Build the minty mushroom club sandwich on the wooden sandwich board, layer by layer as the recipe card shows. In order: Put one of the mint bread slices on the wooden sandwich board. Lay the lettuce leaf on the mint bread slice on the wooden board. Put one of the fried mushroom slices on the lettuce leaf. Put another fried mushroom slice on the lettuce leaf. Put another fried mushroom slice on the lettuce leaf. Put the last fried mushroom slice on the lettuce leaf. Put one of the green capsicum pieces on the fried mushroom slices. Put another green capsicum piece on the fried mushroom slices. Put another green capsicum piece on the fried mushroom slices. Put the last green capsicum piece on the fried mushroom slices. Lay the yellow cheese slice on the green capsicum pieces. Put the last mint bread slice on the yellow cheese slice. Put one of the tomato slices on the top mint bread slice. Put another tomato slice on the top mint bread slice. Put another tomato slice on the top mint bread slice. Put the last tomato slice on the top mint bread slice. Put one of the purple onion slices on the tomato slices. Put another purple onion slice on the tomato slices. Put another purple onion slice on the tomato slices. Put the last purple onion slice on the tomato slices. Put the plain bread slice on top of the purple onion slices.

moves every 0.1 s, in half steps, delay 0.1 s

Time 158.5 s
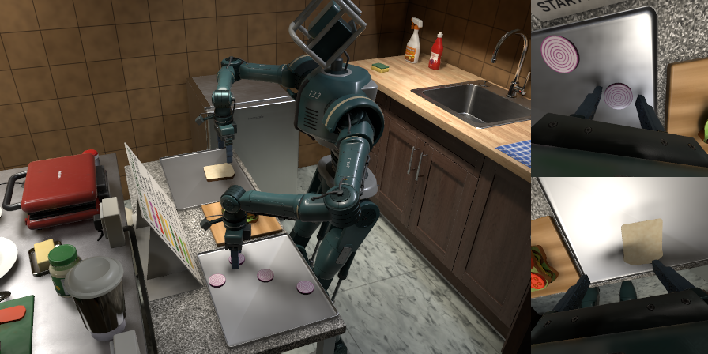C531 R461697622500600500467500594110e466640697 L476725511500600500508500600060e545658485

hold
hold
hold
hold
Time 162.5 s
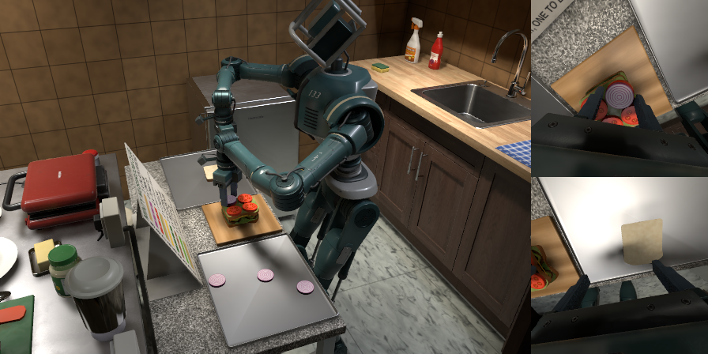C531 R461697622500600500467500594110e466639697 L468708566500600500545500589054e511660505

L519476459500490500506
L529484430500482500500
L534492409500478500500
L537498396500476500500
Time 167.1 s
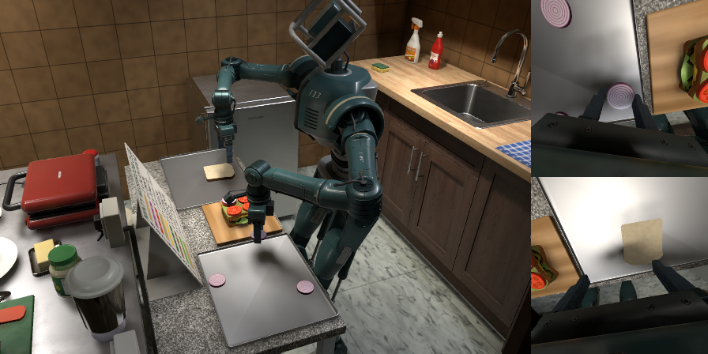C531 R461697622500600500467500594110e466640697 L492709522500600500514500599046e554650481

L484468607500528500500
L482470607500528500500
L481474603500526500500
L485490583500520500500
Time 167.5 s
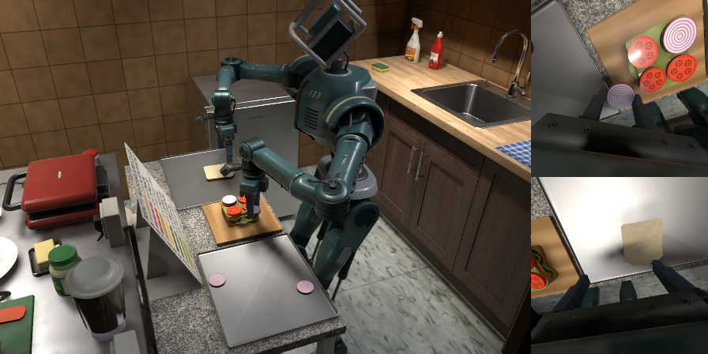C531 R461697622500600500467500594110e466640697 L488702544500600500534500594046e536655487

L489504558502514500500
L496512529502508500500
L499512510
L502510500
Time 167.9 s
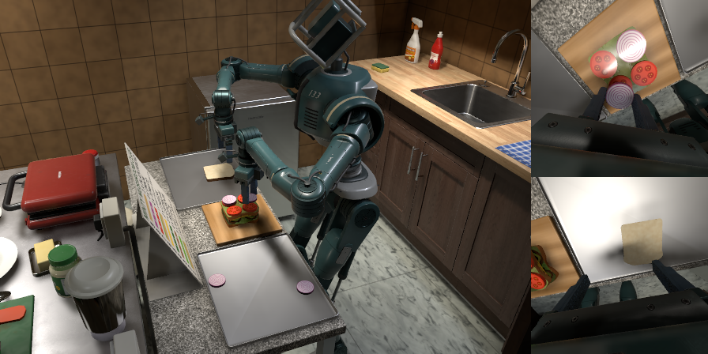C531 R461697622500600500467500594110e466640697 L485702557500600500545500590046e524658494

L502508498
hold
hold
hold
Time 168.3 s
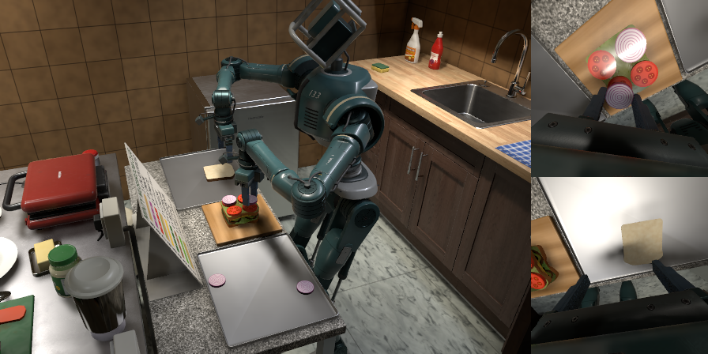C531 R461697622500600500467500594110e466640697 L486703557500600500545500589046e524658494

L500514498
L500528498
L502530500
L500520500500500500508
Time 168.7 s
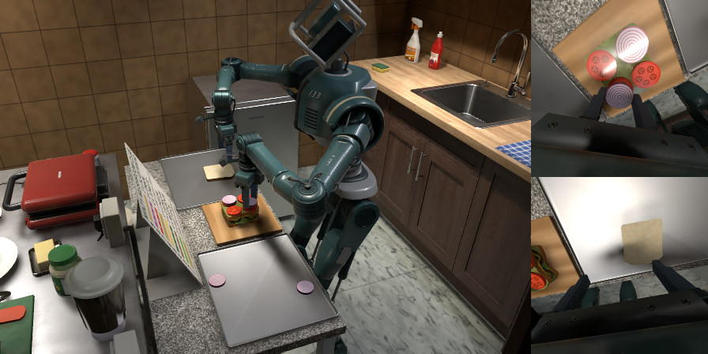C531 R461697622500600500467500594110e466640697 L486706557500600500545500589046e525659494

L500510500
hold
hold
hold
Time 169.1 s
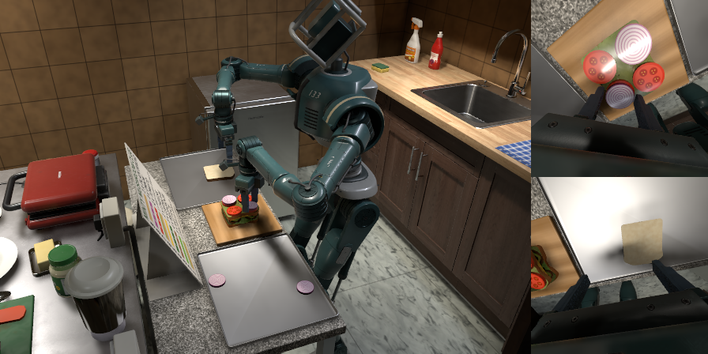C531 R461697622500600500467500594110e466640697 L486709557500600500545500589054e526661494

hold
L500490500
L502480498
L508474485500496500500
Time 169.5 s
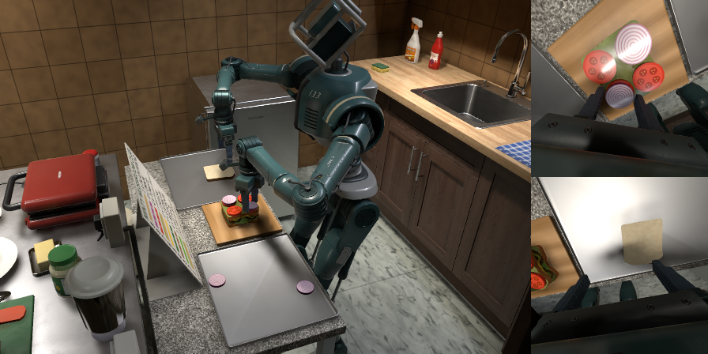C531 R461697622500600500467500594110e466640697 L486708557500600500545500589054e525660494

L516474468500490500507
L528482440500482500500
L542492418500474500500
L548500405500472500500
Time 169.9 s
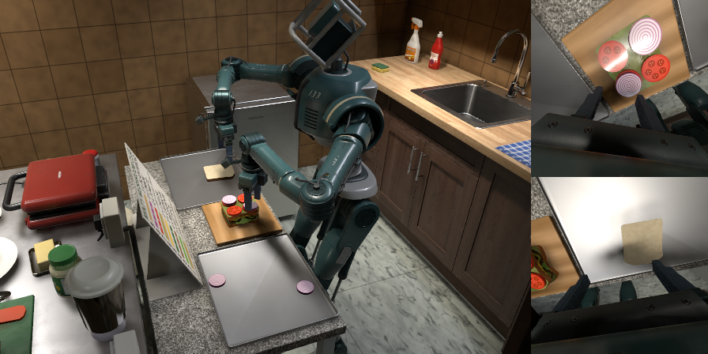C531 R461697622500600500467500594110e466640697 L489703550500600500538500592061e532657489

L548504405500472500500
L546506405500472498500
L546508407500472498500
L546510405500472500500
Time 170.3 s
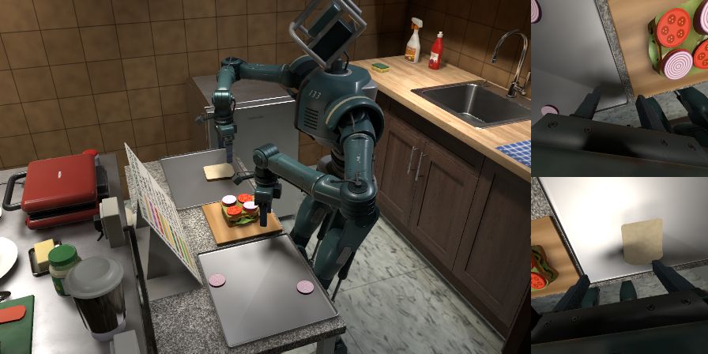C531 R461697622500600500467500594110e466640697 L499704531500600500518500598061e556650481

L548510407498472500500
L548512405498472500500
L548514403500472500500
L548514403500472500500
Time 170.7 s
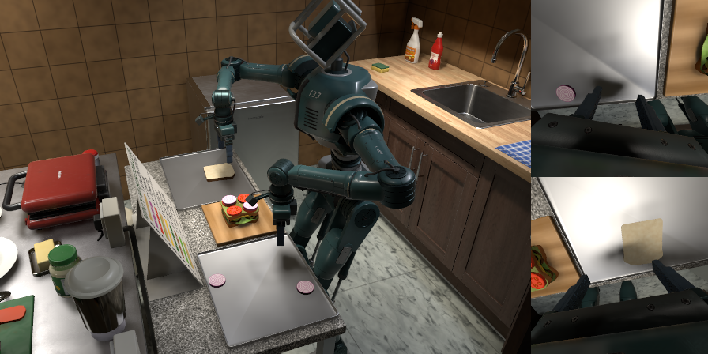C531 R461697622500600500467500594110e466640697 L509706511500600500498500600061e577640481

L548514405500472500500e561468518
L546516407500472500500
L541518412500474500500
L532526435498482498500
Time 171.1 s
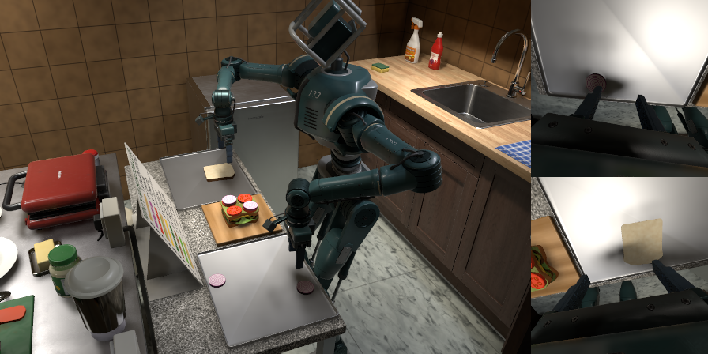C531 R461697622500600500467500594110e466639697 L519709491499600501477499597061e591632485

L519530461498490500500
L510524483
L503516496500498500500
L500510500
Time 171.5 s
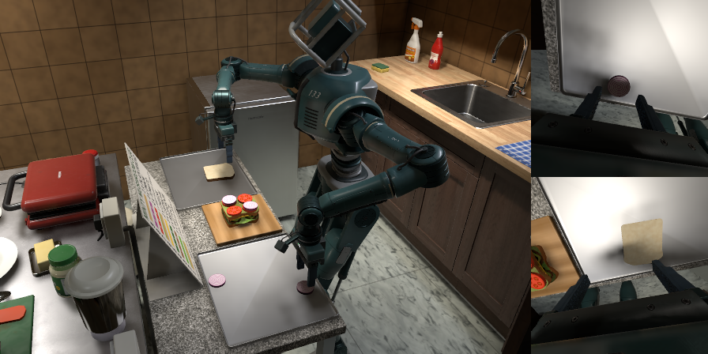C531 R461697622500600500467500594110e466639697 L524715481499600500469500595061e594630486

L500508502
hold
hold
hold
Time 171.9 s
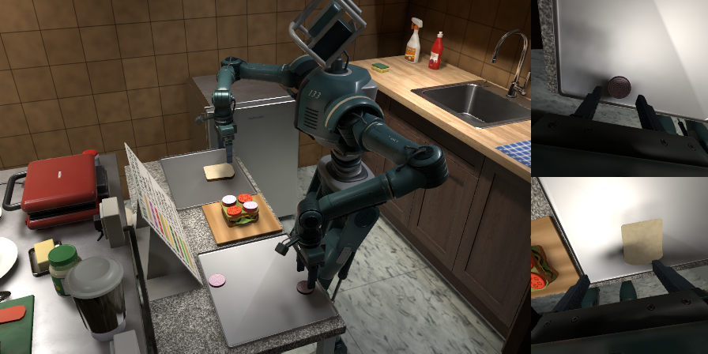C531 R461697622500600500467500594110e466639697 L525716482500600500468500595061e593631485

L500518500
L502538500
L500544502
L498536502
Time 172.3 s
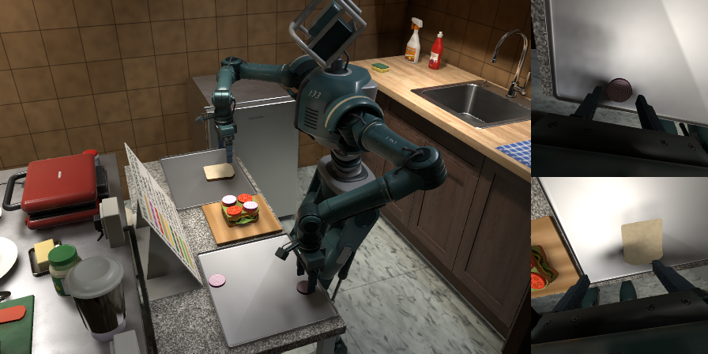C531 R461697622500600500467500594110e466639697 L525721482500600500468500595061e592631485

L500520500
L500506500
hold
L500500502500500500484
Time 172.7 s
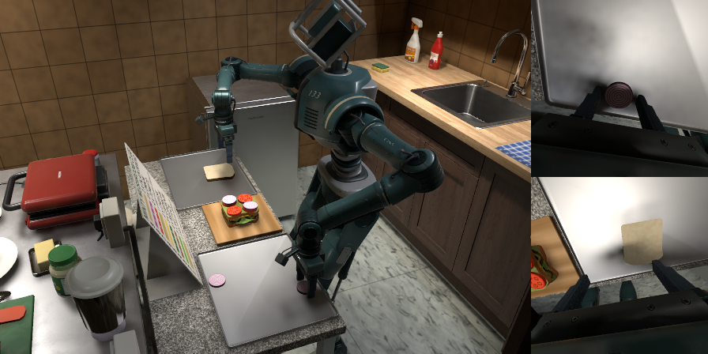C531 R461697622500600500467500594110e466639697 L525725482500600500468500595061e590633484

L500500500
hold
hold
hold
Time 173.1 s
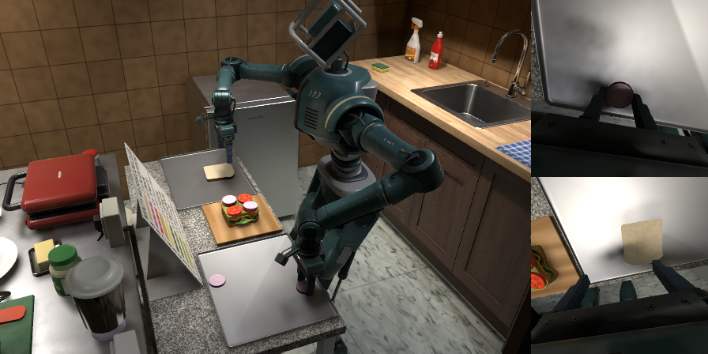C531 R461697622500600500467500594110e466639697 L525725482500600500468500595045e590633484

hold
L500490500
L498476502
L491464511500496500500
L481458525500492500500
L464460551500484500500
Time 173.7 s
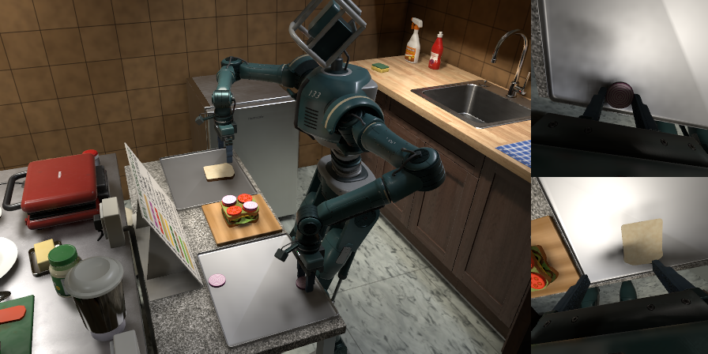C531 R461697622500600500467500594110e466639697 L524721483500600500467500594045e591632485

L449468575500476500500
L441474588500474500500
L437478591500472500500
L435478591500472500500
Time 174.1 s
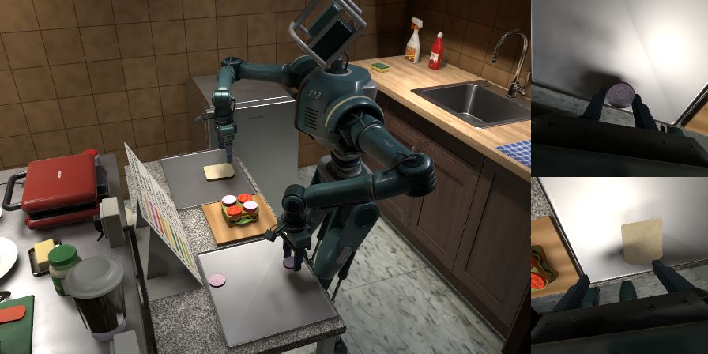C531 R461697622500600500467500594110e466639697 L514713497500600500454500589045e585636482

L435480591502472500500
L435478591502472500500
L435478589500472500500e396540504
L435480587500472500500
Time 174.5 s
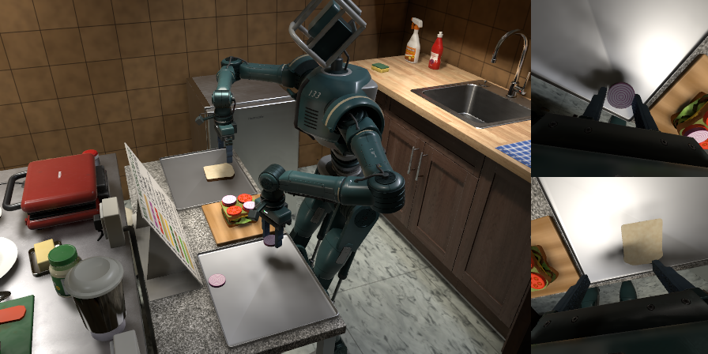C531 R461697622500600500467500594110e466639697 L501709516500600500437500577045e566646480

L437482585500472500500
L437480587500472500500
L437478589500472500500
L437480589500472502500
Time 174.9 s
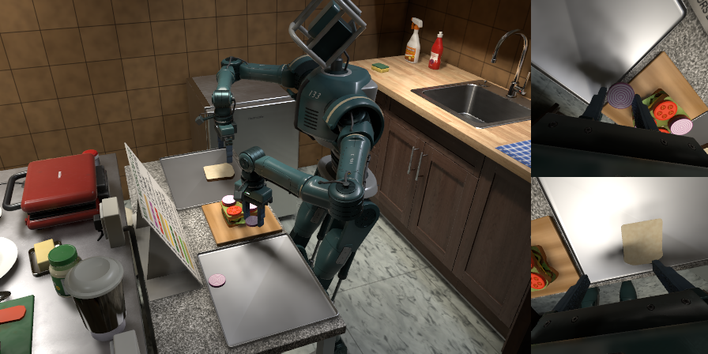C531 R461697622500600500467500594110e466640697 L487705534500600500422500563045e543653484

L440482583500474502500
L452494565502478500500
L468506547502486500500
L485512522500492500500
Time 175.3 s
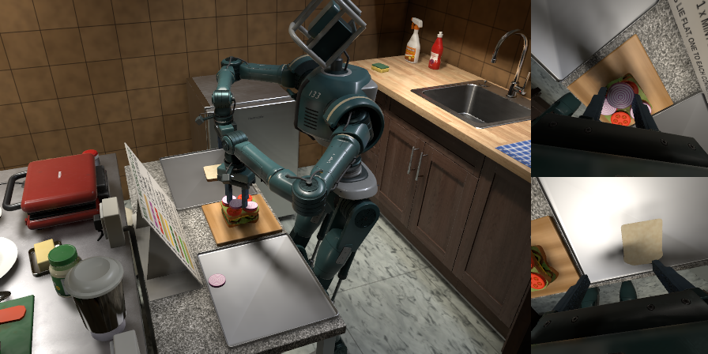C531 R461697622500600500467500594110e466640697 L474701551500600500412500547045e523656494

L495510507500498502500
L500508500
L502506500
hold
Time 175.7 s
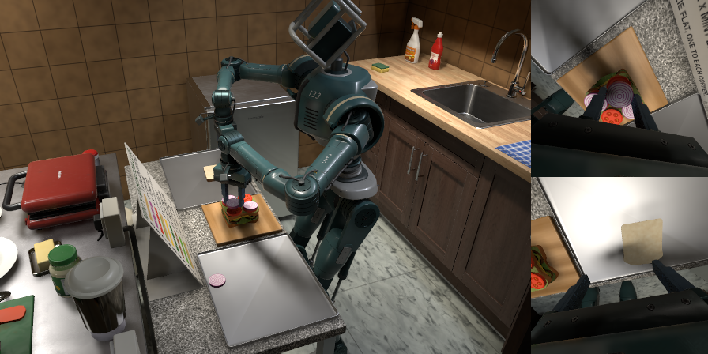C531 R461697622500600500467500594110e466640697 L472703554500600500411500545045e521658496

hold
hold
L500512498
L500524498
L500528498
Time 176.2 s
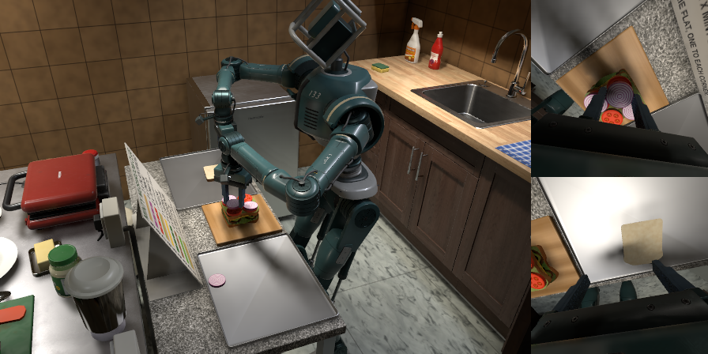C531 R461697622500600500467500594110e466640697 L472705554500600500411499545045e521658496

L500522498500500500509
L500512500
hold
hold
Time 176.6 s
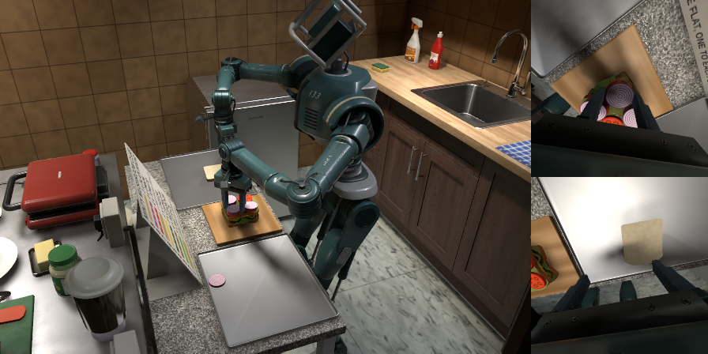C531 R461697622500600500467500594110e466640697 L472709553500600500411500545054e522660496

hold
hold
L500488500
L499478496
L497472480500504500500
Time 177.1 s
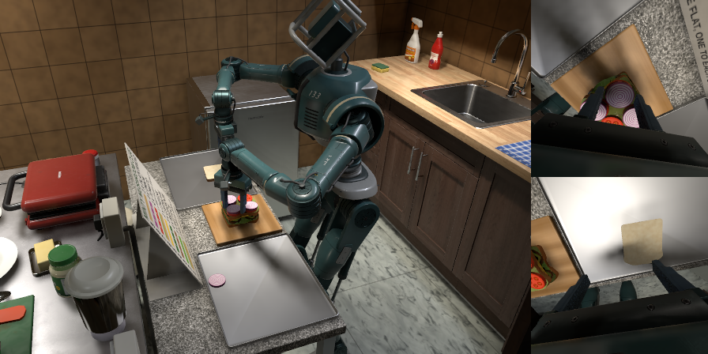C531 R461697622500600500467500594110e466640697 L472708553500600500411500545054e522660496

L494476458500512500506
L488484427500520500500
L485494405500526500500
L484504393500530500500
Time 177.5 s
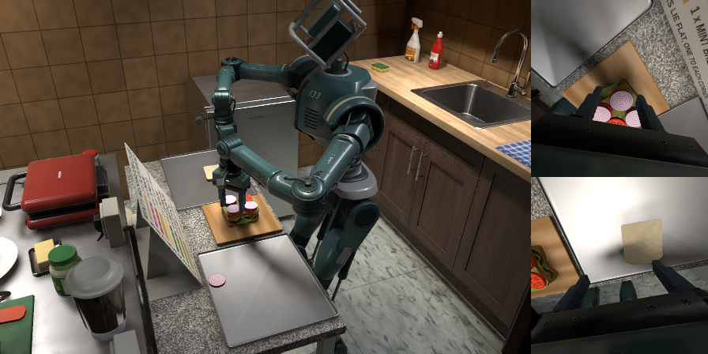C531 R461697622500600500467500594110e466640697 L471703545500600500415499552060e525656493

L484510393500532500500
L482514393498532498500
L480514392498530500500
L482514391500530500500
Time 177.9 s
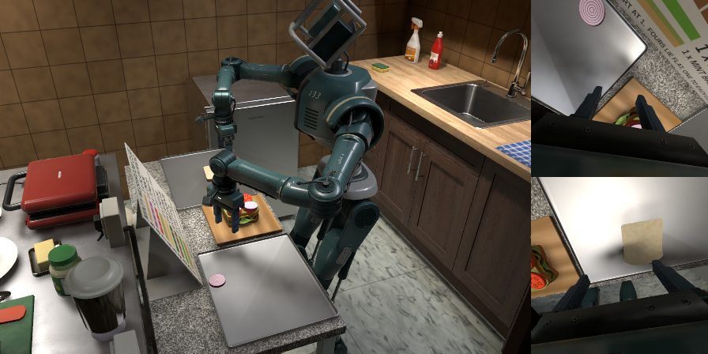C531 R461697622500600500467500594110e466640697 L468705522500600500428500570060e534654487

L484516391500530500500
L484520393498530500500
L483524401498530500500
L487530429498522500500
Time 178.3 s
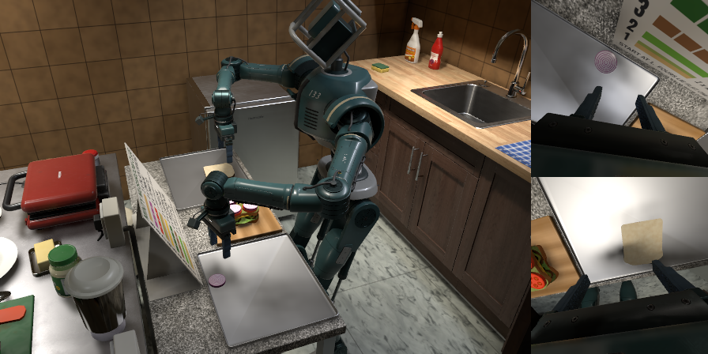C531 R461697622500600500467500594110e466640697 L465709500500600500445500583060e538653486

L493534459500514500500
L496528484
L499518496
L500508502
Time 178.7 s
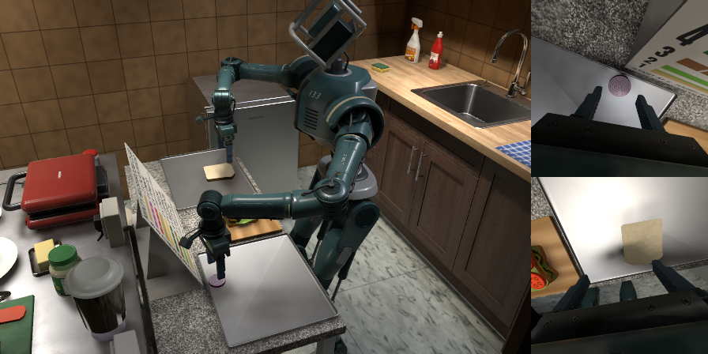C531 R461697622500600500467500594110e466640697 L463715489501600501455500589060e537654486

L502504502
hold
hold
hold
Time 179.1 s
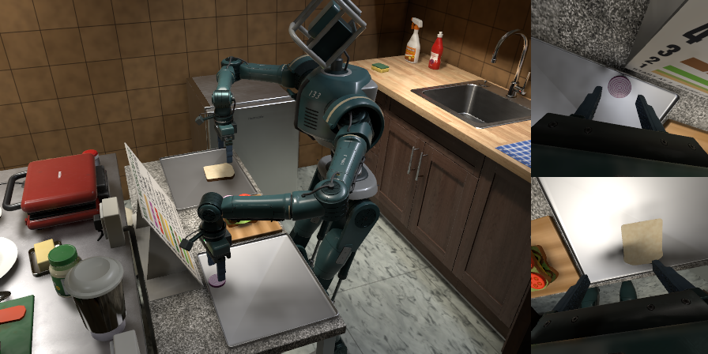C531 R461697622500600500467500594110e466640697 L463716489500600500454500589060e538655486

L498520500
L498540500
L500548502
L502538500
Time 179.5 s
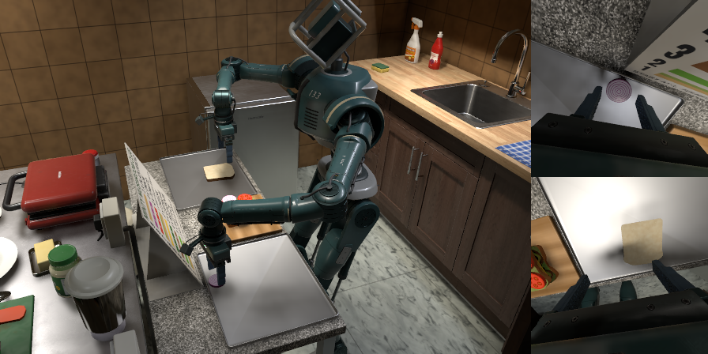C531 R461697622500600500467500594110e466640697 L463721489501600500454500589060e537656487

L500522500
hold
hold
L500500500500500502485
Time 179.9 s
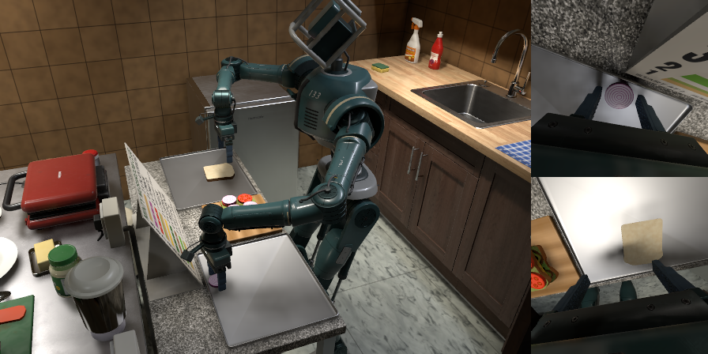C531 R461697622500600500467500594110e466640697 L463725489500600500454500589060e537658487

hold
hold
hold
hold
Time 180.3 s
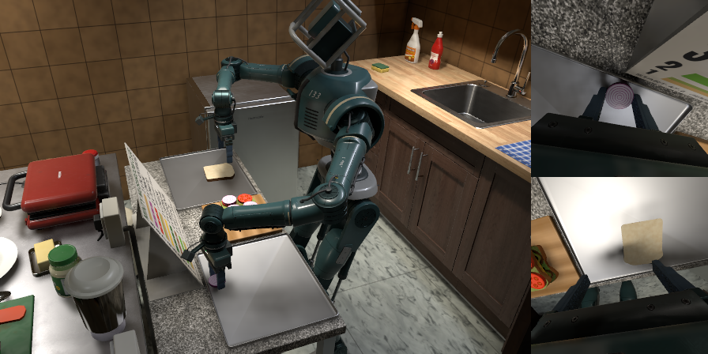C531 R461697622500600500467500594110e466640697 L463725489500600500454499589046e537658487

hold
R488516520500504500500 L500490502
R477536541500508500500 L501478504
R467552559500510500500 L504464512498498500500
R466558561500508500500 L507458525498494500500
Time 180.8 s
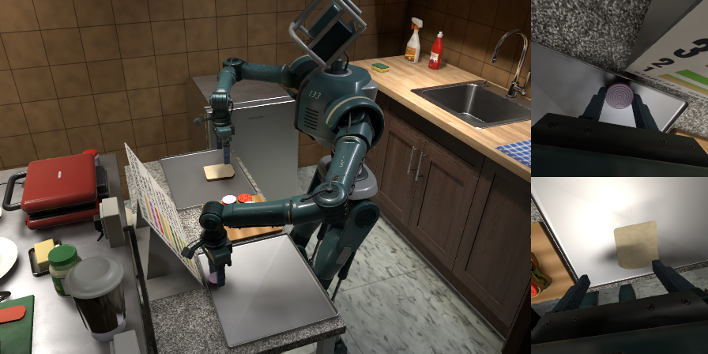C531 R458701628500600500470500595110e468641701 L463722490499600500454499589046e537657487

R474554548500506500500 L513458553500488498500
R484544528500504500500 L519460580502482498500e505484495
R494530513 L521464596500478500500
R497516504 L522470602500476500500
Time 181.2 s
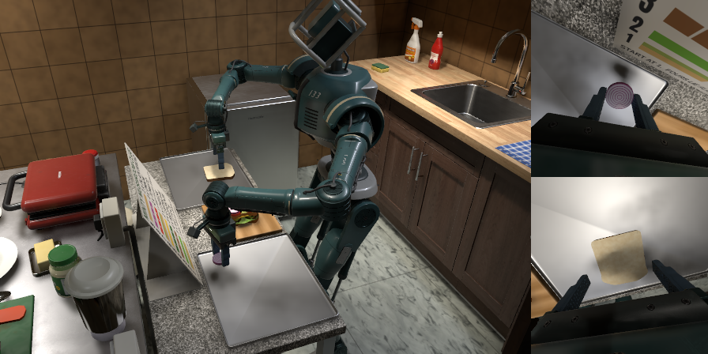C531 R453712636501600500474501597110e472646708 L466713503500600500446500584046e539654486

R500508502 L522474602502478500500
R500506502 L523476600502478500500
L525476600500478500500
R500500500 L525474600500476500500
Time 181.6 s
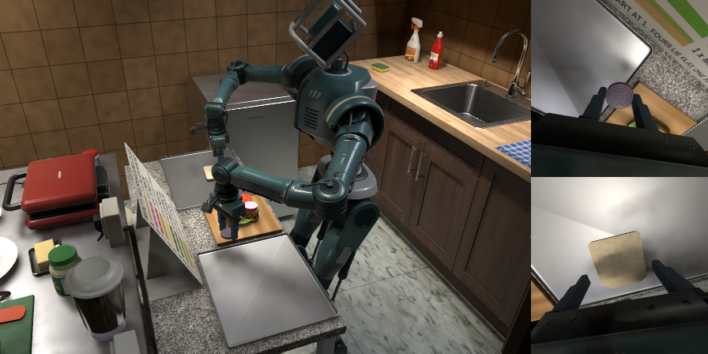C531 R453714637500600500474500597110e472647709 L471708524499600500433500574046e537654487

L526476602502476500500
L524480602502476498500
L524482602502478498500
L526482602500478500500
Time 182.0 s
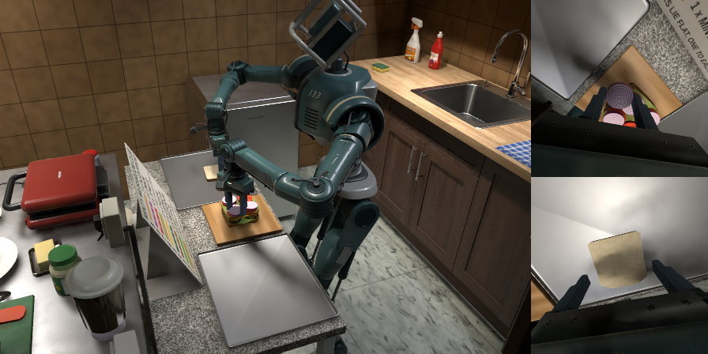C531 R453714637500600500474500597110e472647709 L475703545500600500421500561046e529656491

L526486602500476500500
L523492598500478500500
L518502578502482500500
L513508551502488500500
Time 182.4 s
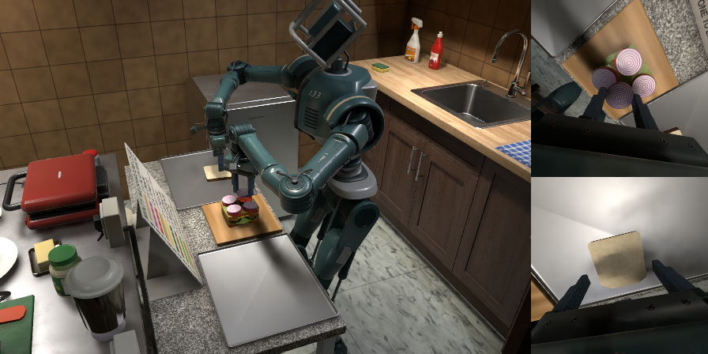C531 R453714637500600500474500597110e472647709 L480701566500600499412500548046e517659500

L505512524
L501512506500498500500
L498510500
L500506498
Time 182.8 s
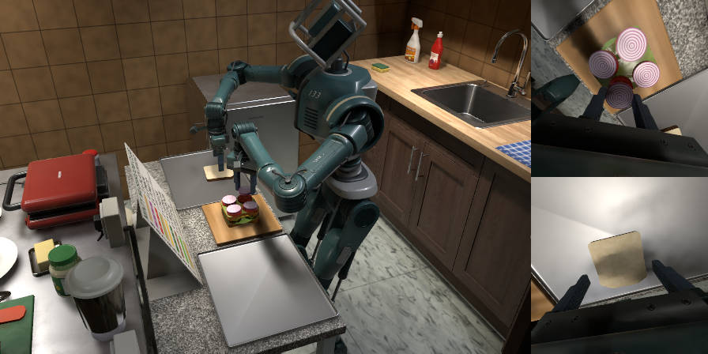C531 R453714637500600500474500597110e472647709 L481703571500600500410500544046e513661504

hold
L500502500
hold
L500500500
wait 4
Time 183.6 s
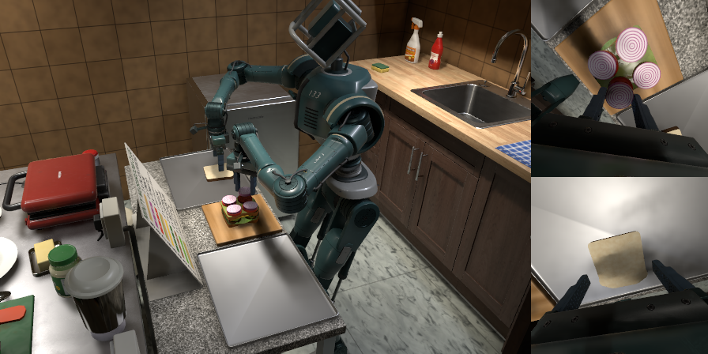C531 R453714637500600500474500597110e472647709 L481704571500600500410500544046e513661504

hold
L500512498
L500526498
L500528498
L500522498500500500508
hold
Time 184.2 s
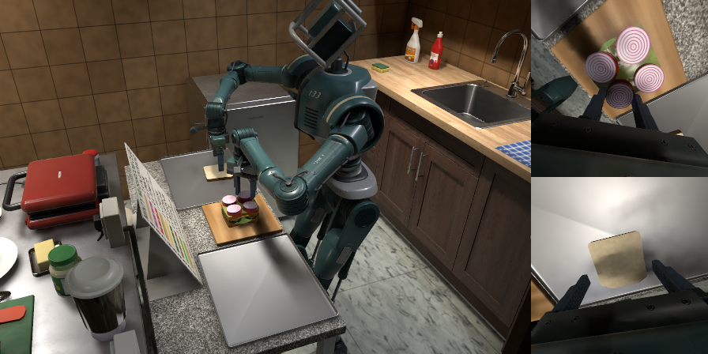C531 R453714637500600500474500597110e472647709 L481708570500600500410500544046e514663503

L500504500
hold
hold
hold
R500518500 L500488502
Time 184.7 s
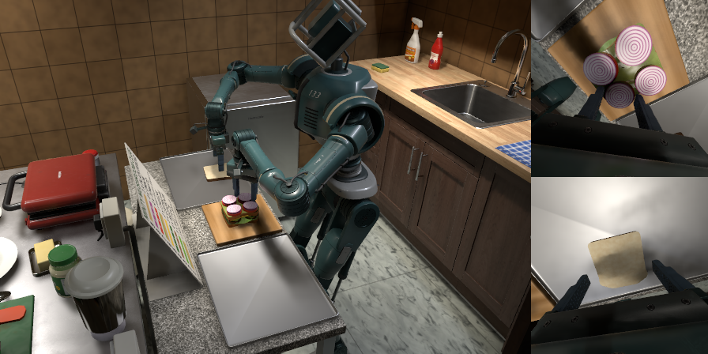C531 R453714637500600500474500597110e472647709 L481709570500600500410500544054e515663503

R500536502 L502478498
R500546502 L504470483500504500500
R500542500 L509468460500510500500
R500534498 L515472431500518500500
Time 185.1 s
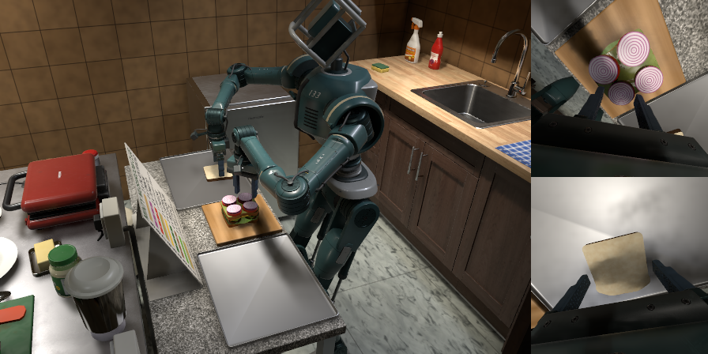C531 R453721637500600500474500597110e472649708 L482704568500600500411500546054e515662502

R502526498 L520480409500524500517
R502516498 L523488398500526500500
R500508500500500500474 L523488398500528500500
L525488398500528498500
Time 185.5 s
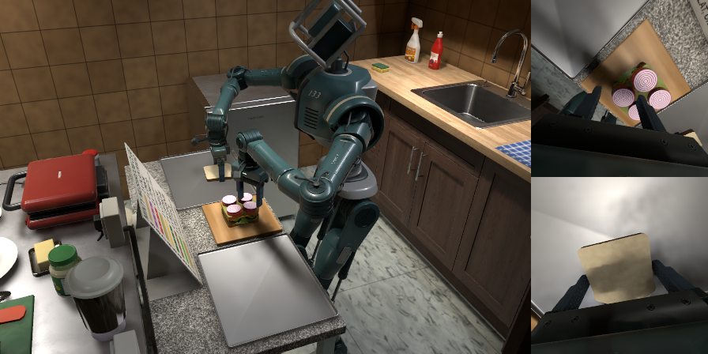C531 R453726637500600500474500597110e472652707 L486700549499600500421499561067e529656491

R500502500 L525488398500528498500
L523488396500526498500
L520486394500526500500
L522486392498528500500
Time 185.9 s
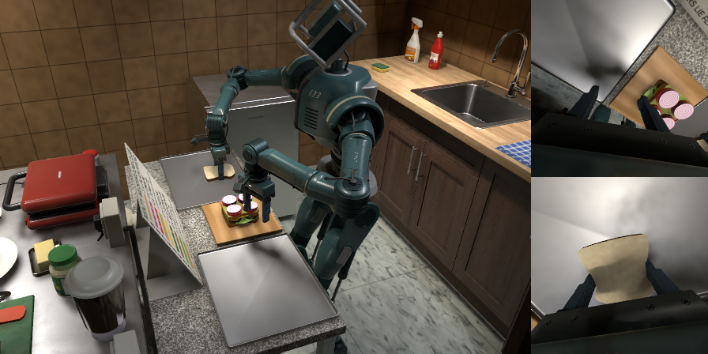C531 R453726637500600500474500597085e472652707 L491698527500600501434499575071e549650482

L523488398498526500500
L517492417500522500500
R500502500500500500490 L514494440500516500500
R500496500500500500490 L506498469
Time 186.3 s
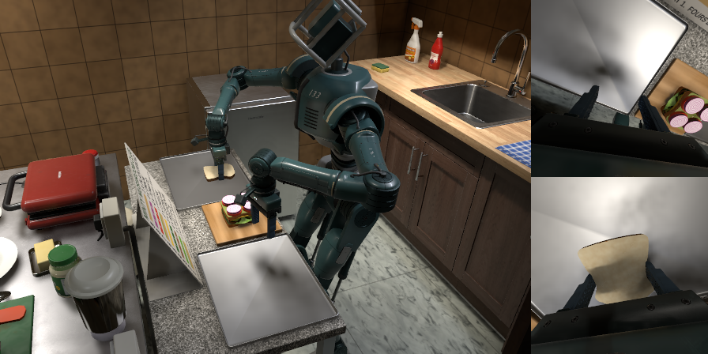C531 R453726637500600500474500597084e472652707 L496695508500600501448499586071e565644480

R500488500500500500490
R498484500500500500490 L500500500
R500486500500500500490
R502488500500500500490
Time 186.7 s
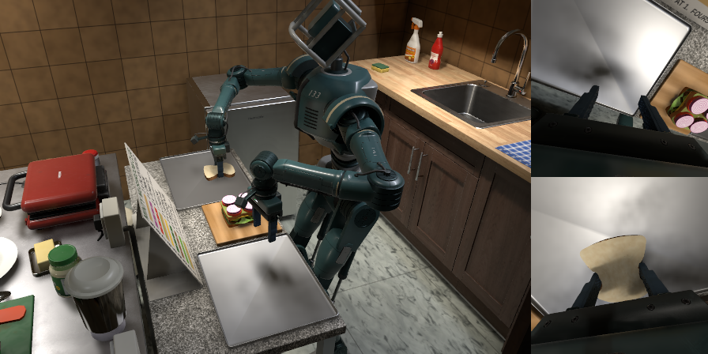C531 R453723637500600500474500597061e472651707 L497695505500600500450499586071e567643480

R500488500500500500490
R500492500500500500490
R500494500500500500490
R500496500500500500490
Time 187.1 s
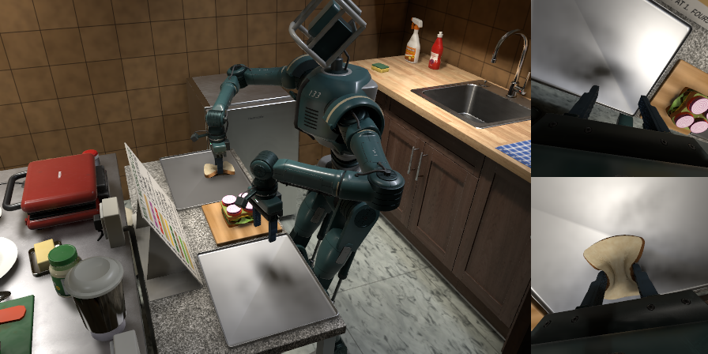C531 R453721637500600500474500597043e472650708 L497695505500600500450500586071e567643480

R498498500500500500490e498492500
R498500500500500500490
R500500500500500500490
R500492500500500500490
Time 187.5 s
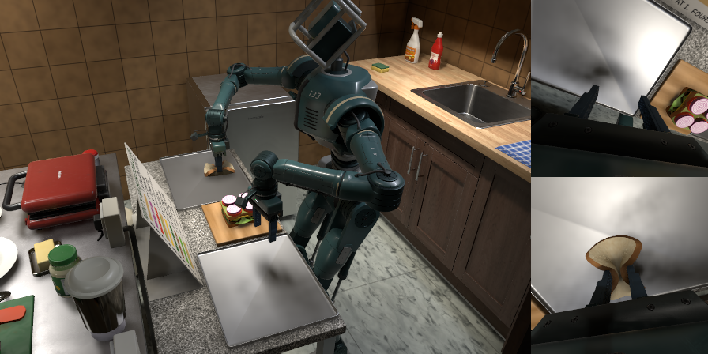C531 R453720637500600500474500597023e472649708 L497695505500600500450500586071e567643480

R500484500500500500490
R500474500
R500470500500500500497
R500468500
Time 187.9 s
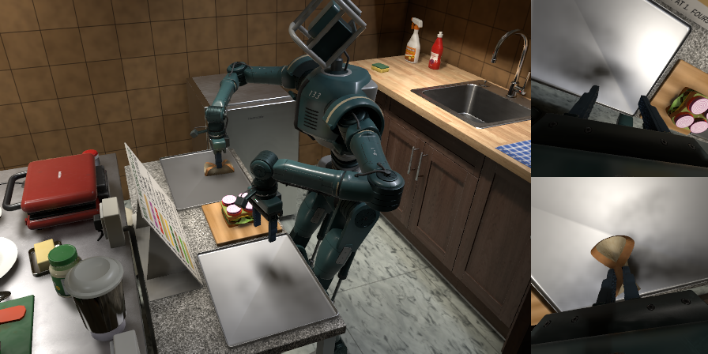C531 R453716637500600500474500597011e472648708 L497695505500600500450500586071e567643480

R500472500
R500482500
hold
hold
